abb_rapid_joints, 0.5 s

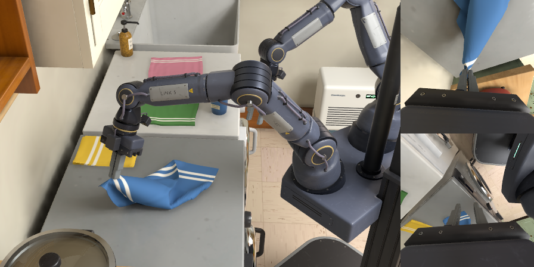R joints -31 42 27 100 -21 46 -33, 315 167 121, -6 34 -94, -98 -18 0, 30. L joints 69 21 34 74 -53 67 73, 337 684 171, -8 42 -91, -98 -18 0, 2. Torso joints 491. Camera -645 1219 1117, 61 -52 -60, -66 -75 -1
T_ROB_R: MoveAbsJ [-31.0,41.6,26.7,99.8,-20.9,46.1,-32.8], vmax, fine, tool0;
T_ROB_R: g_MoveTo 30.3;
T_ROB_L: MoveAbsJ [69.4,21.1,33.8,74.2,-52.6,67.3,73.4], vmax, fine, tool0;
T_ROB_L: g_MoveTo 2.1;
Set_torso [491.3];

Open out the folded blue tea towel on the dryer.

T_ROB_R: MoveAbsJ [-43.2,61.5,26.4,75.7,-25.7,57.8,-39.4], vmax, fine, tool0;
T_ROB_L: MoveAbsJ [69.4,21.0,33.8,74.3,-52.6,67.3,73.5], vmax, fine, tool0;
T_ROB_L: g_MoveTo 4.9;
